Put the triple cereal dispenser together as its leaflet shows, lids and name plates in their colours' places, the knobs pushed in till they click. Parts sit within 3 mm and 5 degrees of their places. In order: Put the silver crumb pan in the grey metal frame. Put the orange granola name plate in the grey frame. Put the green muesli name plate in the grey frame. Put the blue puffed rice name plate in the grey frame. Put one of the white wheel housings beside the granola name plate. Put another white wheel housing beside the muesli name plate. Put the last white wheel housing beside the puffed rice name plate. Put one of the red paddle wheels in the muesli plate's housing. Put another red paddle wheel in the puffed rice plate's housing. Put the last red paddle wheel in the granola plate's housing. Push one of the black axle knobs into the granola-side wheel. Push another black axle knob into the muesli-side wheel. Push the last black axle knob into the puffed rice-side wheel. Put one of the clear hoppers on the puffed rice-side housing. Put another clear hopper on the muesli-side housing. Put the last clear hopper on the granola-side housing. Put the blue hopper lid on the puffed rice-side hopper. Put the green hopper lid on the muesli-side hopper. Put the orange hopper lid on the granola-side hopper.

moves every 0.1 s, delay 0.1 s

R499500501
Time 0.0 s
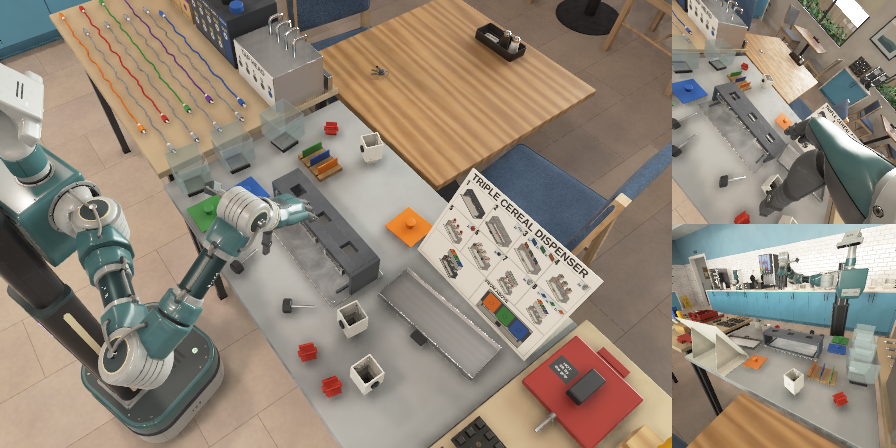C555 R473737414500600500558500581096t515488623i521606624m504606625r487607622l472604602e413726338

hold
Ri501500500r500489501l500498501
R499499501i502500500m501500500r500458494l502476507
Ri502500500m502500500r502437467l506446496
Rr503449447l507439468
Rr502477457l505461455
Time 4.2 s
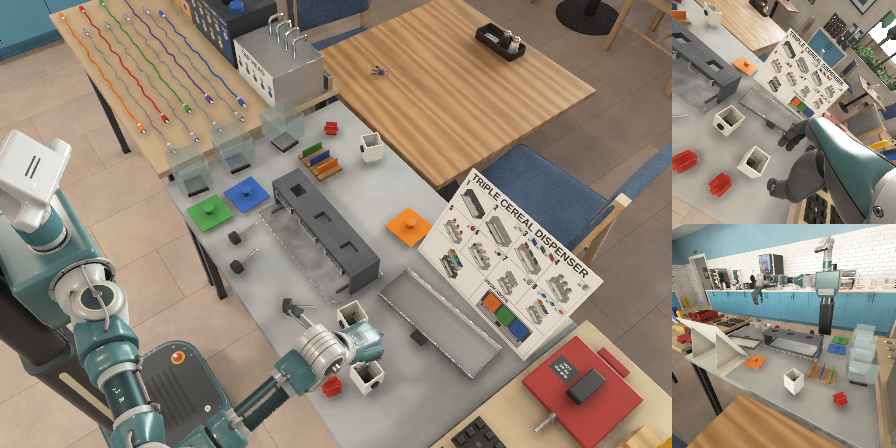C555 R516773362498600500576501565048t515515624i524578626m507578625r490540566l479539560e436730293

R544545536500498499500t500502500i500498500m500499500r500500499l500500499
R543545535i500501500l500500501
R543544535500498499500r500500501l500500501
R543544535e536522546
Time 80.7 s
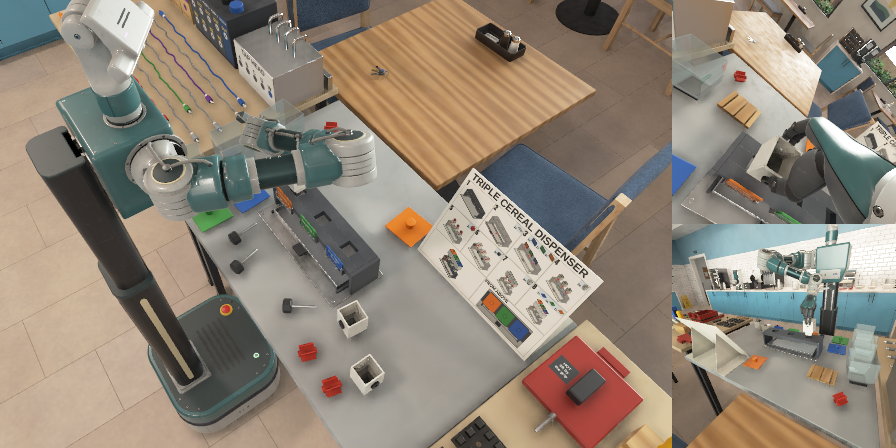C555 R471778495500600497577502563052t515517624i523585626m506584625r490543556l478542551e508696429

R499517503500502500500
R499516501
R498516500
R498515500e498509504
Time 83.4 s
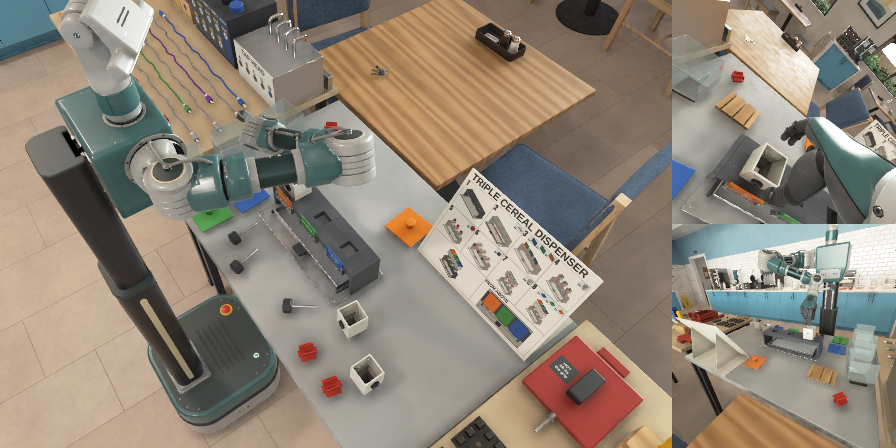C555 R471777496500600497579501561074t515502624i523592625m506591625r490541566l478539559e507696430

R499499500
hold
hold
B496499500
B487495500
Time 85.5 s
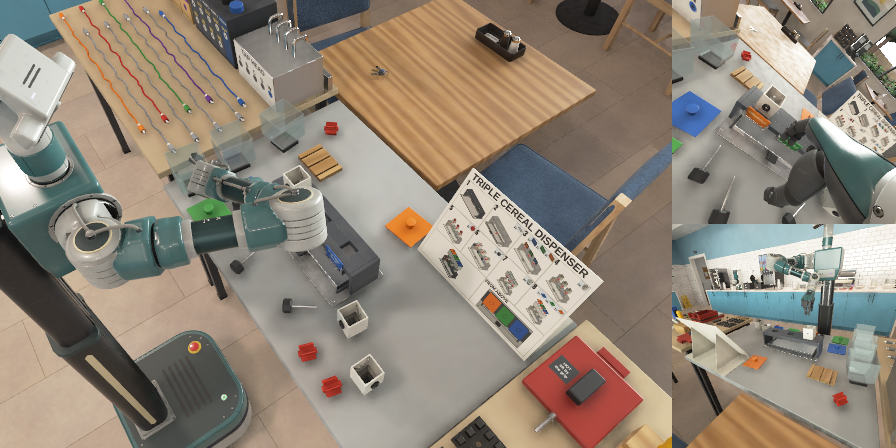C555 R447776458501600497579501561074t515502624i523592625m506591625r490541566l478540559e483695391

hold
hold
hold
R506502493t500498500i500502500m500502500
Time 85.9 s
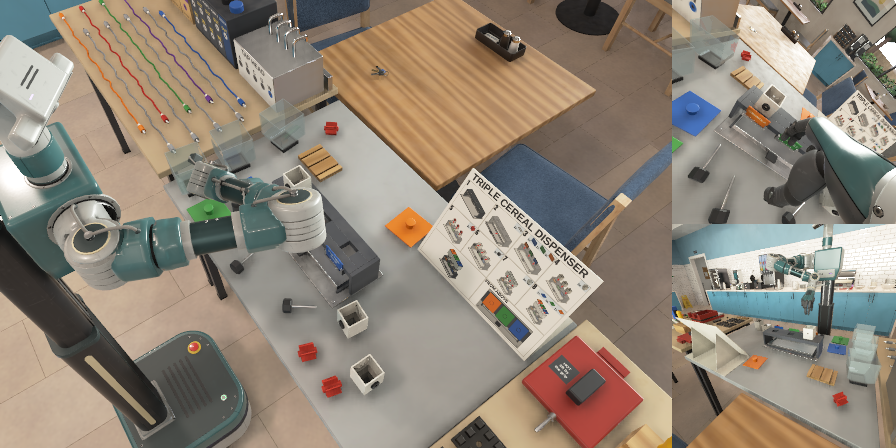C555 R448776458501600497579501561074t515502624i523592625m506591625r490541566l478540559e483695391

R515505485500501500500t500497500i500503500m500503500
R527509473500502500500e506499459
R536512465501503500500e504499448
R543514459501503500500e502502434
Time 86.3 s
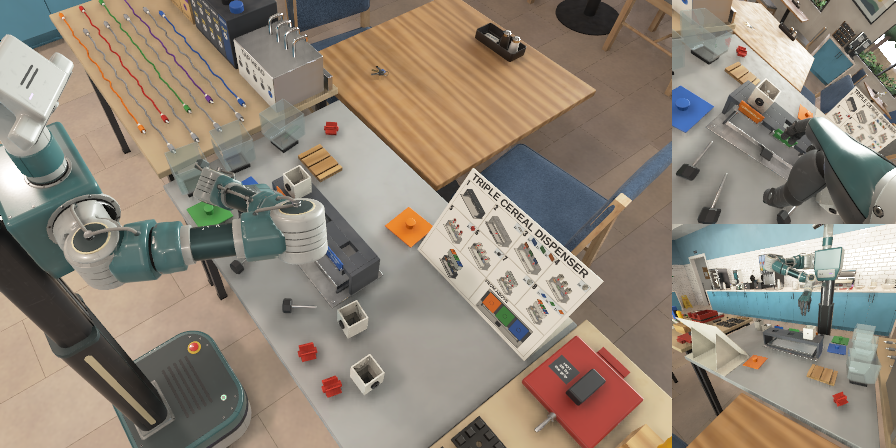C555 R455779451501600497580501560080t515500624i523594626m506594625r490541566l478540559e485695377

R546515456501503500500
R548515455500503500500e488516422
R548515455500503500500e483514426
R548516454500503500500e480507436
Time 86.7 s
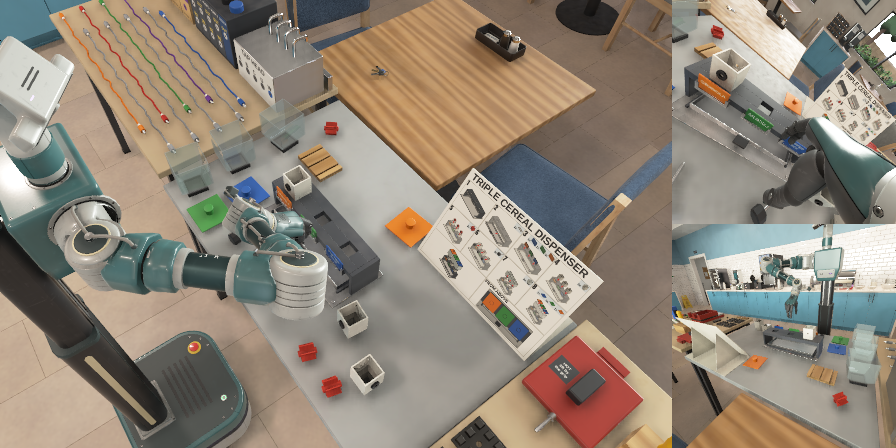C555 R475785434500600498583501556080t515499624i523594625m506594625r490541566l478540559e482700348

R548515455501503499500e477506445
R548515455501503499500
R547516454500503500500
R544515458501503500500
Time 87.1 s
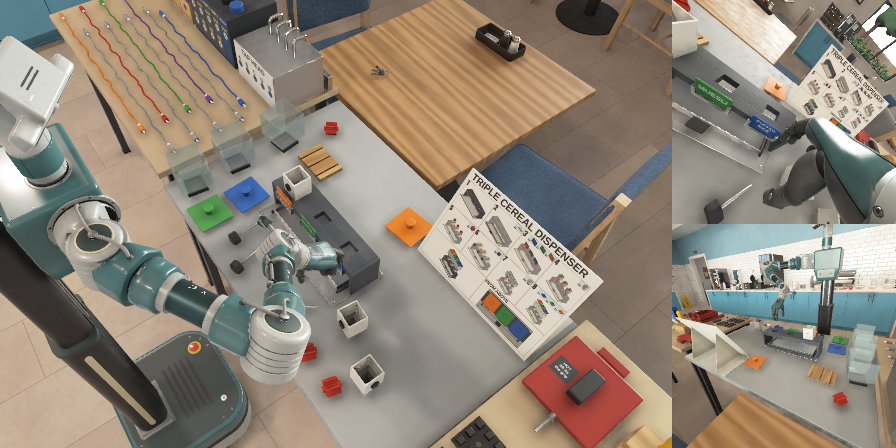C555 R495792416500600499585501553080t515499624i523594625m506594625r490541566l478540559e473701329

R539514464
R529511473500502499500
R519508482
R510506490500501500500
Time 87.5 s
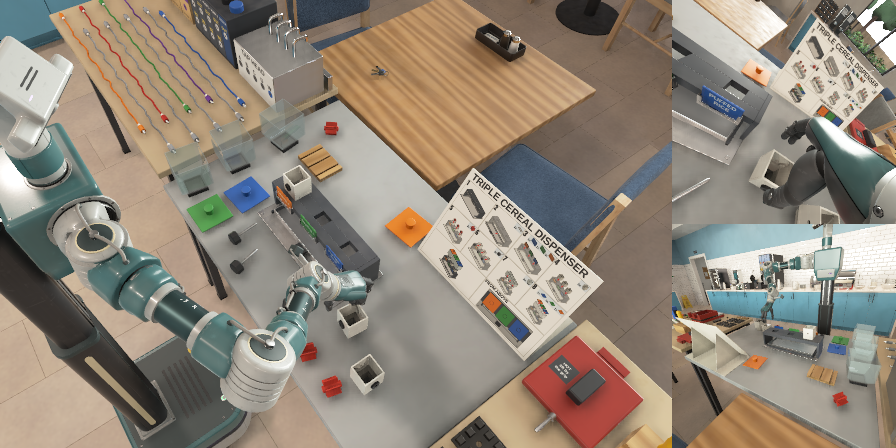C555 R509797403500600499586501551080t515499624i523594625m506594625r490541566l478540559e470701324

R505505495
hold
R499500500
hold
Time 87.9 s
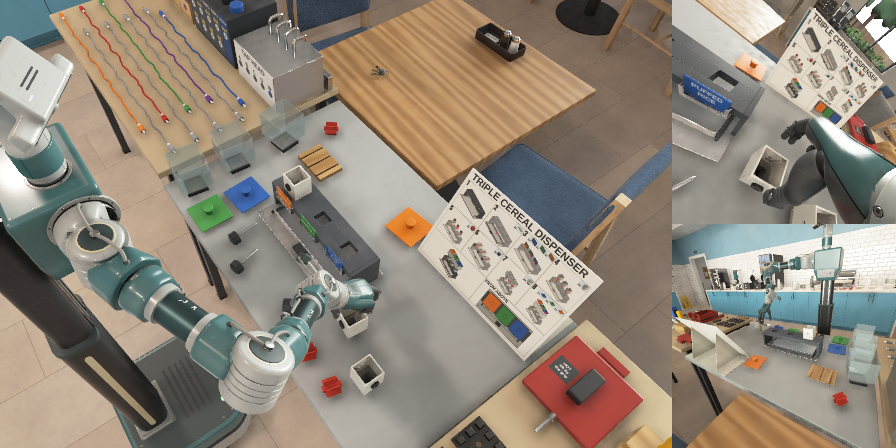C555 R512799401499600500587501550080t515499624i523594625m506594625r490541566l478540559e470702324

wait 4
R499499501
hold
hold
hold
R498507499
R498514499e504504506
R498519499e505506508
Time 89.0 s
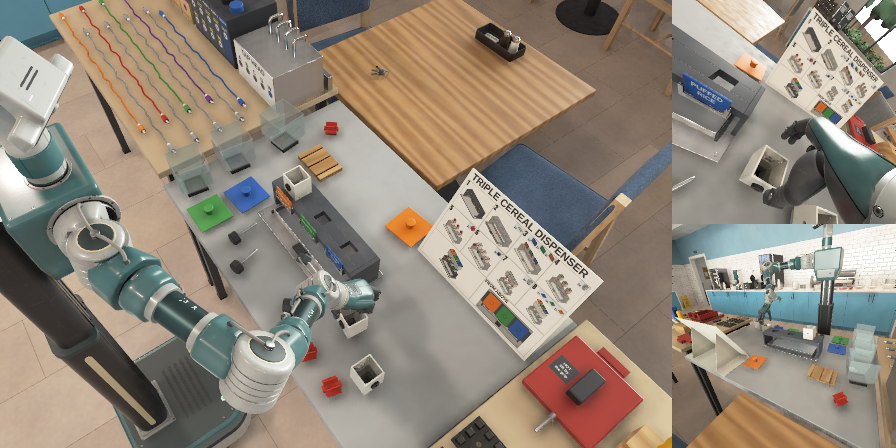C555 R512802400499600500587501550080t515499624i523594625m506594625r490541566l478540559e471703325

R499517500501500499500e505507509
R498516500
R498514500
R499508500
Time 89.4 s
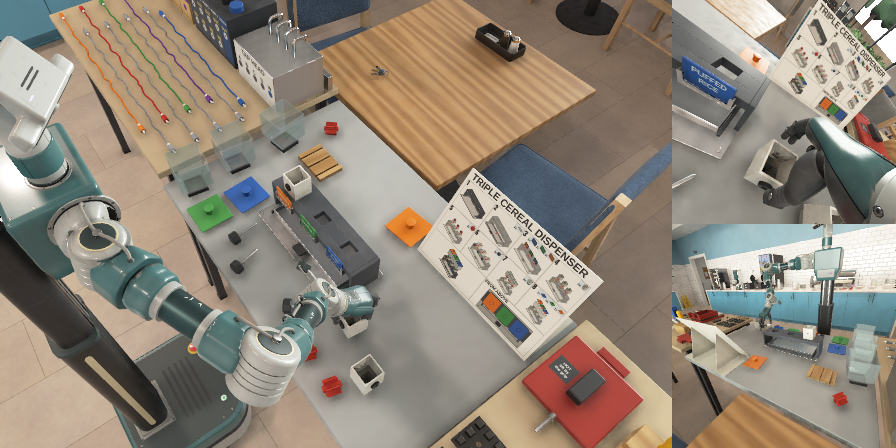C555 R512808400500600501587500550080t515499624i523594625m506594625r490541566l478540559e472705327

hold
hold
Rt500504500i500498500m500497500
Rt500509500i500492500m500492500
R498500500t500513500i500489500m500488500
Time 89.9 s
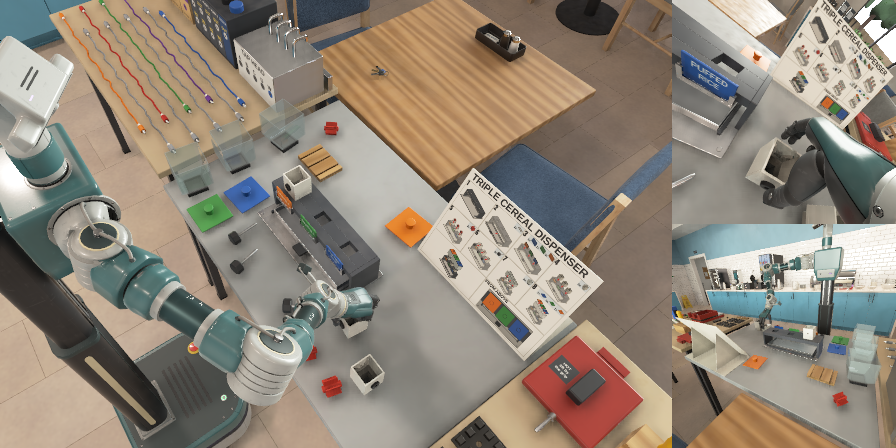C555 R512809400500600501587500550077t515501624i523593625m506593625r490541566l478540559e472706328

Rt500512500i500489500m500488500
Rt500510500i500489500m500490500
Rt501509500i500496500m500496500r500500499l501500500
Rt502525496i499491499m500490497r500500497l501500498
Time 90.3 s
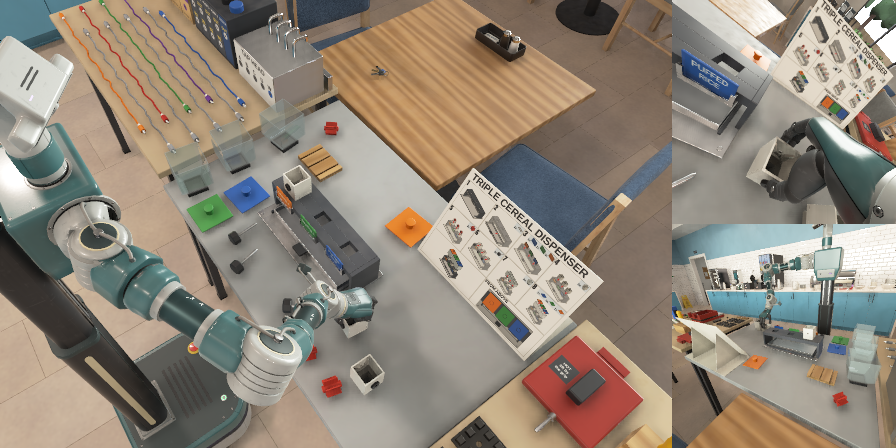C555 R512809400500600501587500550055t515511624i523581626m506581626r490541566l478540559e472706328

Rt503541489i499484497m500483495
R499497500t503541488i499481497m500481494r500500497l501500497
R499490500t503543486i498477495m499477493r500500497
R499481500l500500498
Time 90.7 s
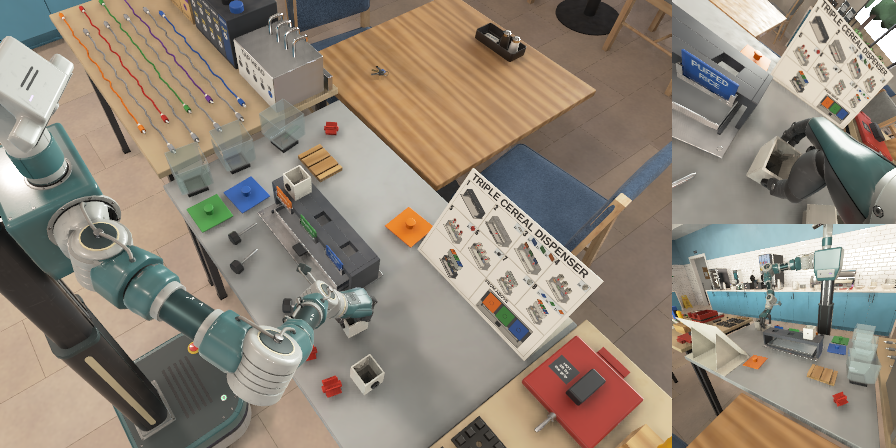C555 R512809400500600501587500550052t515515624i524581625m507581625r490540562l479540556e472705327

R499477501t504541487i498478496m499478494r500500497l500500498
R499479501t503537489i499480497m500480495l500500498
R499487501t503532492i499483498m500483496r500501497l500501498
R499494500t502527494i499486498m500486497l500501498
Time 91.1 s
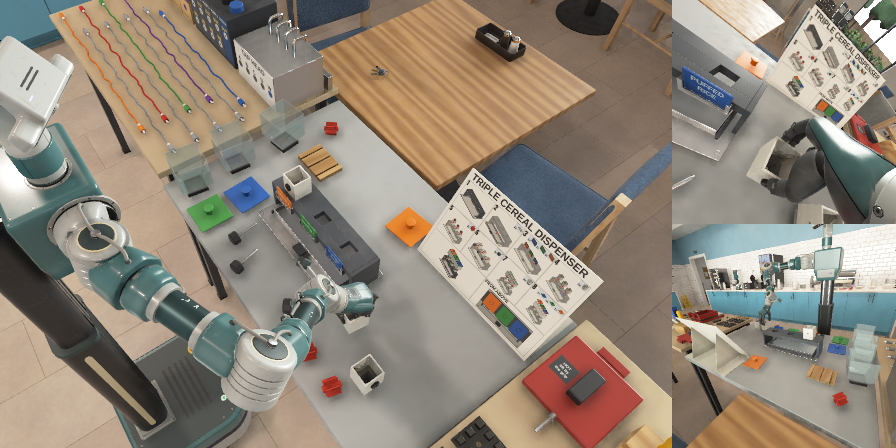C555 R512801400500600501587500550052t515514625i523581625m506581625r490540559l479540554e470702324

Rt501524495i499488498m500487497r500501498l500501498
Rt501521496i500489499m500489498r500501498l500501498
hold
R498493501t502526495i499487499m500486497r499501499
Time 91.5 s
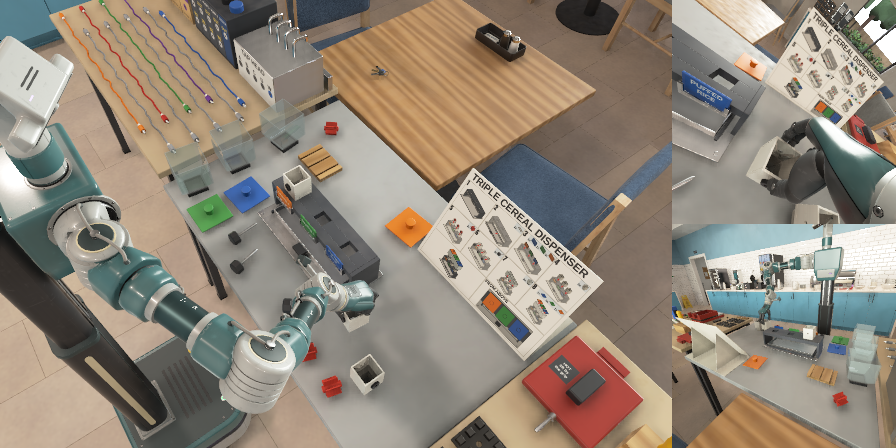C555 R512800400500600501586500550052t515514624i523581625m506581625r490541557l478541552e470702324

R498483502t502532493i498483498m499483496r499501499
R497468506t503537490i498481497m499480495
R495453513t503539489i499480497
R492447526499499500500r500501500
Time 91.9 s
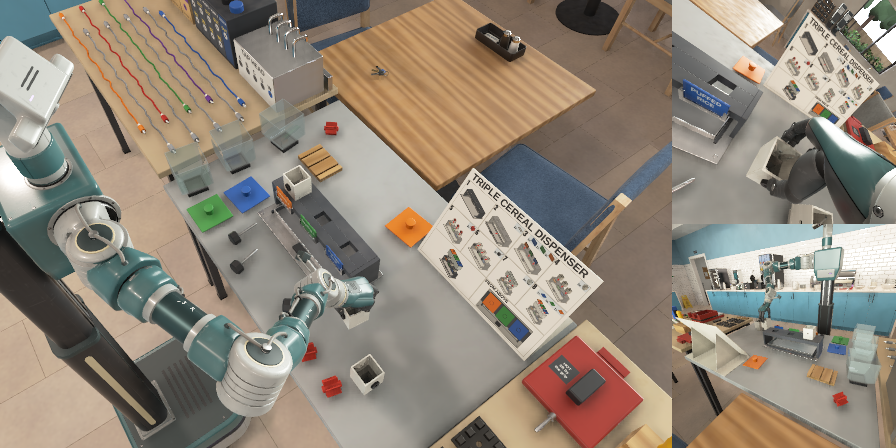C555 R511792402500600501587500550052t515514624i523581625m506581625r490542556l478542551e468699321

R488451542499498500500i499481497
R484464556499497500500t503536490i498482497m500482495
R481477564500497500500t503533492i498484498m500483496
R480487568500497500500t502530493i499485498m499485496
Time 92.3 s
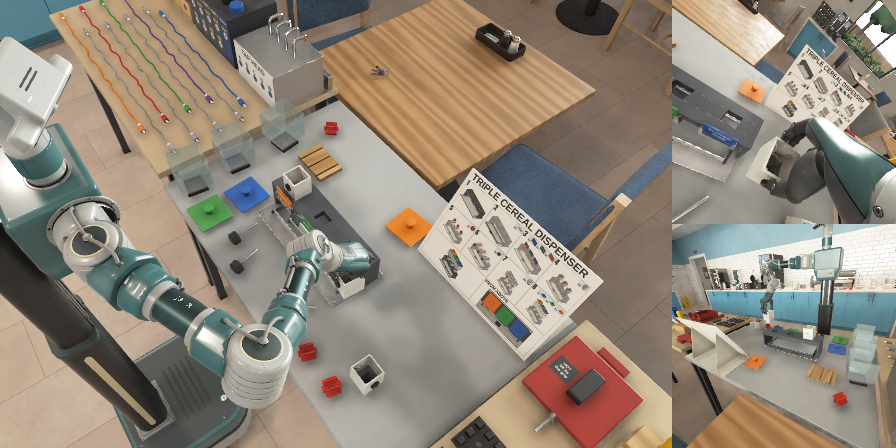C555 R506775419500600500585500553052t515514624i524581625m507581625r490543556l478542551e475696331

R479493568500497500500t502528494i499486498m499486497e526499558
R479496569500496500500t502527495i499487498m499487497e523500563
R479498568500496500500t502526495e517500565
R480500566500497500500t502525495i499488498m500487497e512501565
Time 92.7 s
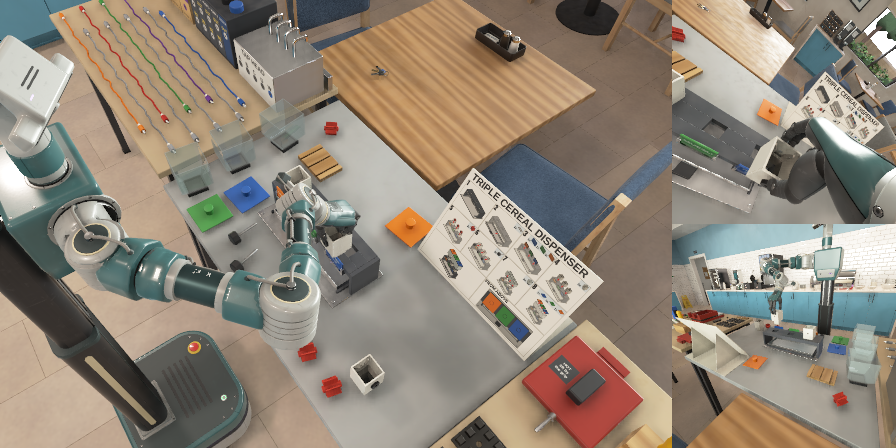C555 R498773446500600499582501557052t515513624i524581625m506581625r490543556l478542551e484696357

R481502562500497500500t502526495
R484507550t502530493i499486498m500485496
R489511534501498500500t502533492i499484498m499483496
R494512518t502534492i499483498
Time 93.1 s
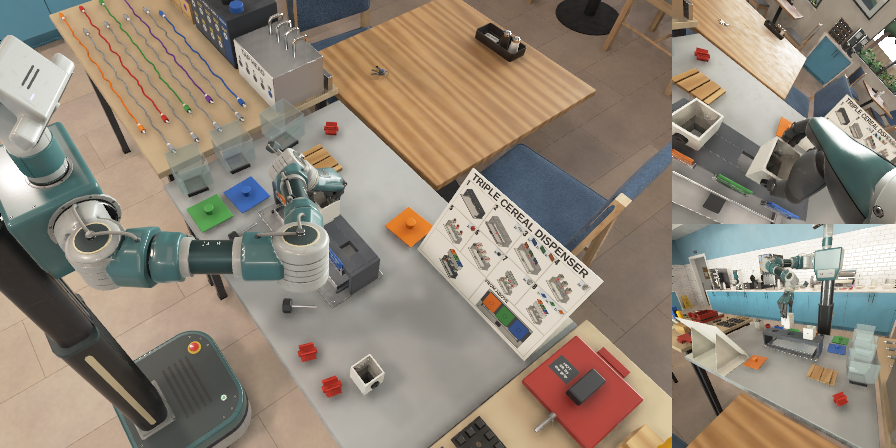C555 R491775469499600499581501559052t515514624i524581625m506581625r490543556l478542551e485698377

R496510507
R498506501
hold
R499500500t503533492i499484498m500484496
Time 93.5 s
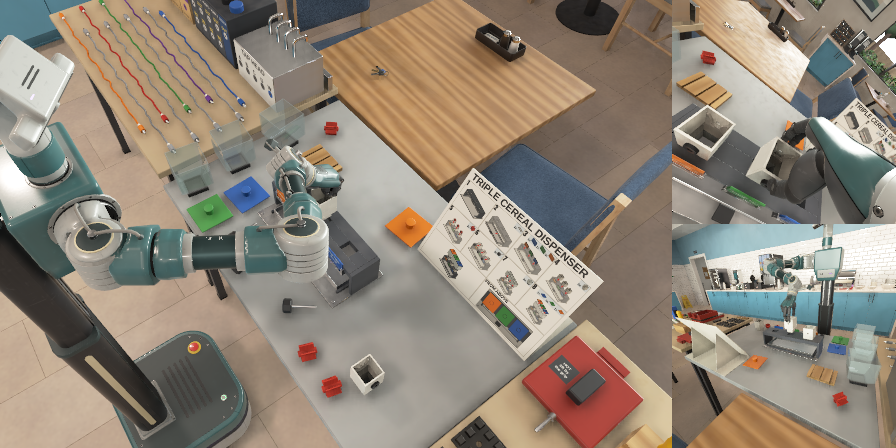C555 R490778471499600500580501560052t515514624i524581625m506581625r490543556l478542551e485700379

Rt503532493
hold
R499500500
R499506501500500499500t502531493i499485498m500485496
R499512501
R498516501e499507506
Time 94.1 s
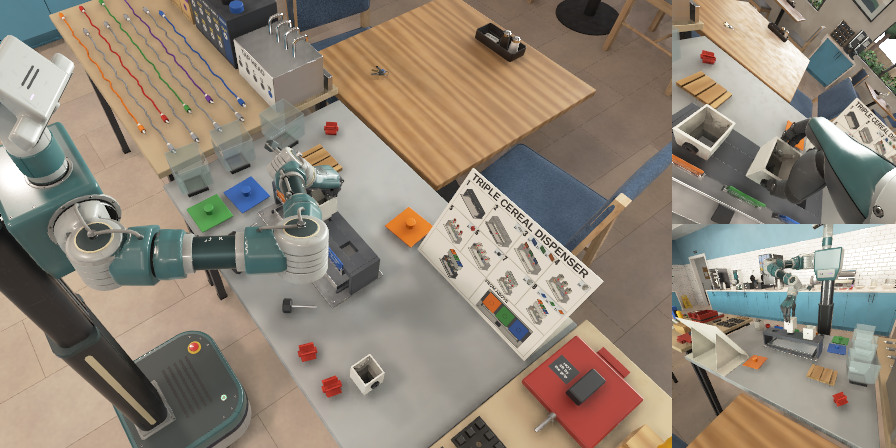C555 R491780472500600500580500560052t515513624i524581625m507581625r490543556l478542551e485702379

R498515500
R498514500
R499514500
R499512500
